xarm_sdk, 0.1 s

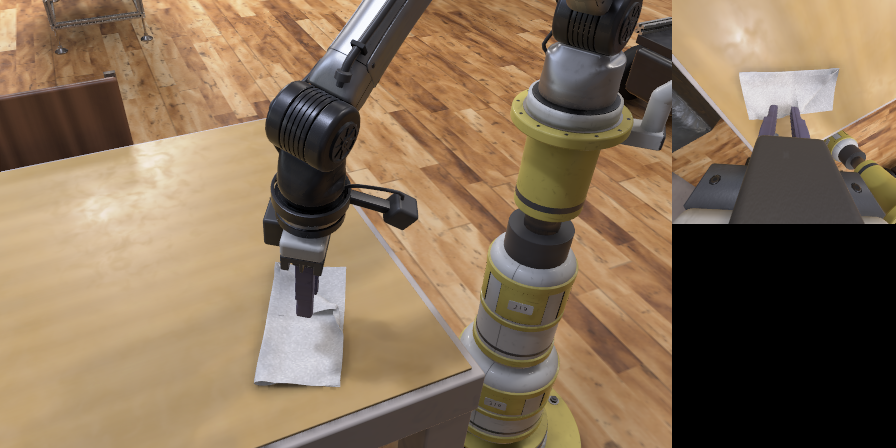R 480 -221 848, -16 -13 -98, -96 -21 19, 19. Camera 891 -15 1312, -72 -30 -62, -38 92 -1
arm.set_servo_cartesian([479.9, -221.3, 848.0, 169.1, -5.4, -76.6])
arm.set_gripper_position(198)

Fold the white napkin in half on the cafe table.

arm.set_servo_cartesian([464.8, -242.2, 847.2, 174.3, -3.7, -94.0])
